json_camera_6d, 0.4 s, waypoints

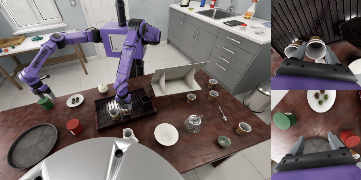R -626 58 905, 8 70 71, 99 4 -15, 78. L -69 123 886, 8 71 70, 97 10 -21, 63. Base. Camera 834, -8 -71 -70
{"right": {"position": [-0.626, 0.058, 0.905], "rotation": [0.133, -0.708, 0.693, 0.988, 0.040, -0.148], "gripper": 0.078}, "left": {"position": [-0.069, 0.123, 0.886], "rotation": [0.225, -0.700, 0.678, 0.971, 0.105, -0.214], "gripper": 0.063}, "base": [0.000, 0.000, 0.000]}

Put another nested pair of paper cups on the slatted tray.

{"right": {"position": [-0.626, 0.058, 0.905], "rotation": [0.133, -0.707, 0.695, 0.988, 0.039, -0.149], "gripper": 0.078}, "left": {"position": [-0.063, 0.135, 0.897], "rotation": [0.327, -0.685, 0.651, 0.942, 0.178, -0.285], "gripper": 0.058}, "base": [0.000, 0.000, -0.001]}
